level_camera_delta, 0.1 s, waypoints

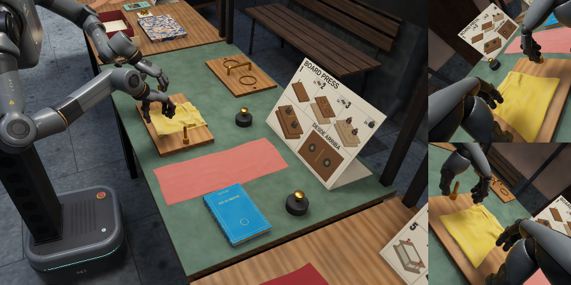R -213 765 1052, -1 100 -2, 76 2 65, 55, tips 17 11 124, 27 82 125, 6 82 125, -16 83 121. L -251 767 1223, -2 100 0, -100 -2 4, 55, tips 17 -11 124, 27 -83 125, 6 -82 125, -16 -82 121. Base. Camera 899, 0 65 76, 100 1 0

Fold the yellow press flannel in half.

R492525521500499500489t500509500i500495500m500495500r500495500 L484524486500491501488t500491500i499505500m500505500r500505500 B500500500
